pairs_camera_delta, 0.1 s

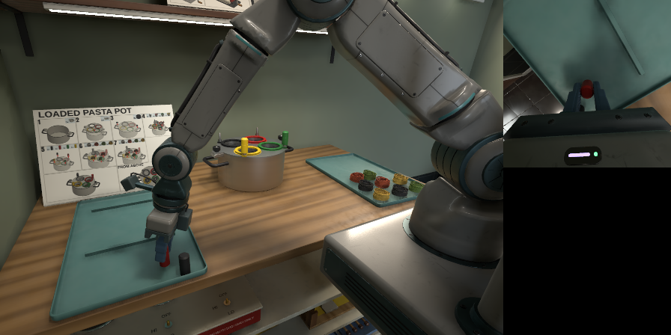R -191 182 572, -23 90 38, 7 -37 92, 21. Base. Camera 1308, 2 -92 -38

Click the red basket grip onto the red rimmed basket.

position x=+0 y=-10 z=-4 grip=-21 | base forward=+0 left=+0 turn_left=+0.0
